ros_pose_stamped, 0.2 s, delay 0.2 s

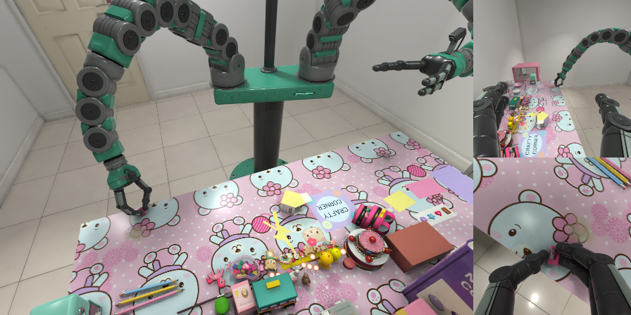R 707 -493 20, 42 30 -86, 79 -58 19, 10, tips 0 -13 143, 12 14 145, -12 15 146. L 595 229 352, 22 -97 -7, -97 -21 -8, 126, tips 0 74 146, 12 -73 147, -12 -73 147. Camera 1122 -172 604, -73 -2 -68, 3 100 -5
right_pose: {position: {x: 0.7068, y: -0.4927, z: 0.0201}, orientation: {x: -0.847, y: -0.459, z: -0.267, w: 0.030}}
right_gripper: {position: 0.0099}
right_thumb: {thumb_x: 0.0000, thumb_y: -0.0125, thumb_z: 0.1434}
right_index: {index_x: 0.0115, index_y: 0.0135, index_z: 0.1451}
right_middle: {middle_x: -0.0115, middle_y: 0.0154, middle_z: 0.1456}
left_pose: {position: {x: 0.5948, y: 0.2289, z: 0.3521}, orientation: {x: 0.552, y: -0.483, z: 0.548, w: 0.403}}
left_gripper: {position: 0.1261}
left_thumb: {thumb_x: 0.0000, thumb_y: 0.0737, thumb_z: 0.1457}
left_index: {index_x: 0.0115, index_y: -0.0726, index_z: 0.1468}
left_middle: {middle_x: -0.0115, middle_y: -0.0726, middle_z: 0.1468}

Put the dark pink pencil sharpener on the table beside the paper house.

right_pose: {position: {x: 0.7035, y: -0.4674, z: 0.0726}, orientation: {x: -0.876, y: -0.404, z: -0.265, w: 0.013}}
right_gripper: {position: 0.0000}
right_thumb: {thumb_x: 0.0000, thumb_y: -0.0101, thumb_z: 0.1431}
right_index: {index_x: 0.0115, index_y: 0.0112, index_z: 0.1443}
right_middle: {middle_x: -0.0115, middle_y: 0.0112, middle_z: 0.1443}
left_pose: {position: {x: 0.5946, y: 0.2296, z: 0.3523}, orientation: {x: 0.594, y: -0.492, z: 0.522, w: 0.364}}
left_gripper: {position: 0.1139}
left_thumb: {thumb_x: 0.0000, thumb_y: 0.0689, thumb_z: 0.1460}
left_index: {index_x: 0.0115, index_y: -0.0671, index_z: 0.1471}
left_middle: {middle_x: -0.0115, middle_y: -0.0671, middle_z: 0.1471}
